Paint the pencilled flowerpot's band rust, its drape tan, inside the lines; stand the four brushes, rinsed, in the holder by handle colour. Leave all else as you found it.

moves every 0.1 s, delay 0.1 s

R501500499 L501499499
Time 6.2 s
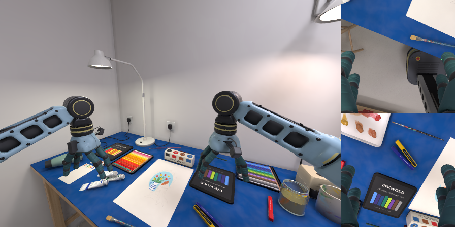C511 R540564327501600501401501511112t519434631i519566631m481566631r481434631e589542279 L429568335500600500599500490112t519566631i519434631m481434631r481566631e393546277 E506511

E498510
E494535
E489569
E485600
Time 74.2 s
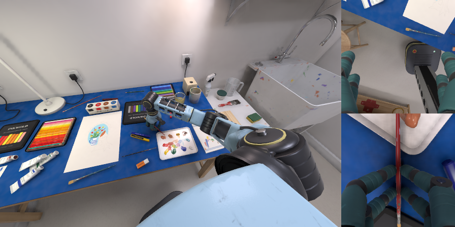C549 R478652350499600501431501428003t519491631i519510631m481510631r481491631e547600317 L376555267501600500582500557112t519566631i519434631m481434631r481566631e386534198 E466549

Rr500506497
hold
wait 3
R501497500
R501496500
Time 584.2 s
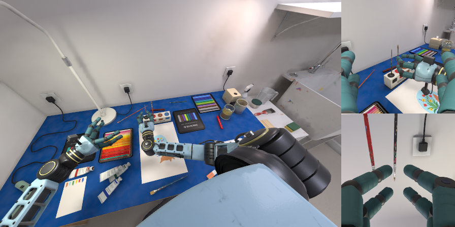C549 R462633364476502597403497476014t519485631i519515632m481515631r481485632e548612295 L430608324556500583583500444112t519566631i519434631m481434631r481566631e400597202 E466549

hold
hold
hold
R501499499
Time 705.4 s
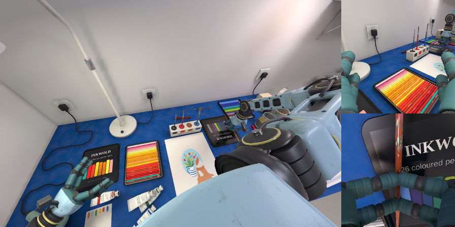C549 R600657353501600503400501496000t519496607i519506608m481504607r481495608e603544302 L430615279555500583583500445112t519566631i519434631m481434631r481566631e412594160 E466549

R504499491501493500500t500501500
R504499490501494500500
R504499490500494500500
R504500490500494500500
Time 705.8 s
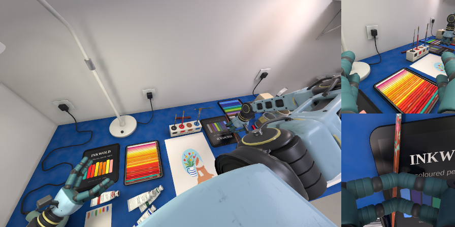C549 R601657350500600504401501489000t519496608i519505608m481504607r481495608e604543301 L430615279555500583583500445112t519566631i519434631m481434631r481566631e412594160 E466549

R504500491500494500500
R503500491500494500500
R503500491500494500500
R504501491500494500500
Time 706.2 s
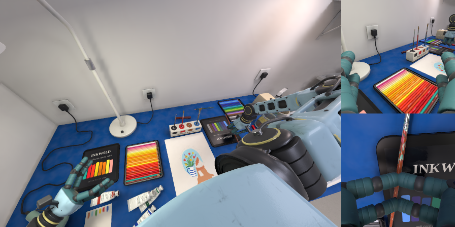C549 R602658348500600504402501482000t519496608i519505608m481504607r481495608e604541300 L430615279555500583583500445112t519566631i519434631m481434631r481566631e412594160 E466549

R504501491501494500500
R503500491501493500500
R503500490500493500500
R503499489500494500500
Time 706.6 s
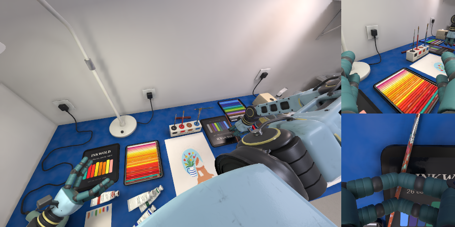C549 R604658345500600504403501474000t519496608i519505608m481504607r481495608e605540299 L430615279555500583583500445112t519566631i519434631m481434631r481566631e412594160 E466549

R504499490500494500500
R504499490500494500500
R503500490500494500500
R503500489500494501500
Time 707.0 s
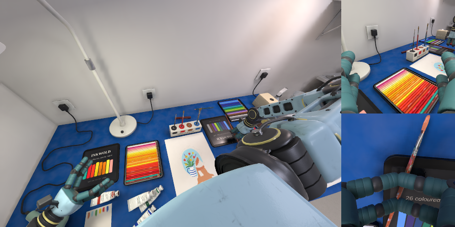C549 R605658342499600504405501467000t519496608i519505608m481504607r481495608e605539298 L430615279555500583583500445112t519566631i519434631m481434631r481566631e412594160 E466549

R503500489501494501500
R504500489501494500500
R504500489501494500500e503499493
R503501489500494500500
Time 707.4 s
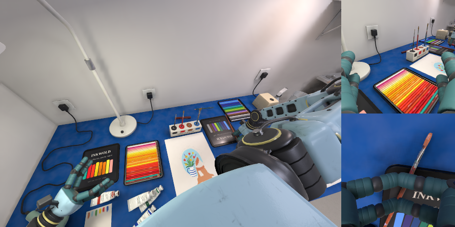C549 R606658338498600505408501461000t519496608i519505608m481504607r481495608e605538296 L430615279555500583583500445112t519566631i519434631m481434631r481566631e412594160 E466549

R503501489500494500500
R504501488500494500500
R504501488500494500500
R504501487500494500500
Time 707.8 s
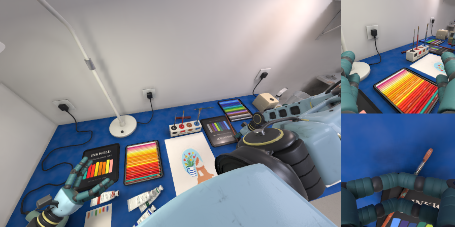C549 R608659335498600505411501454000t519496608i519505608m481504607r481495608e606537294 L430615279555500583583500445112t519566631i519434631m481434631r481566631e412594160 E466549

R503500488500494500500
R502499491
R501499495
R500499498501499500500
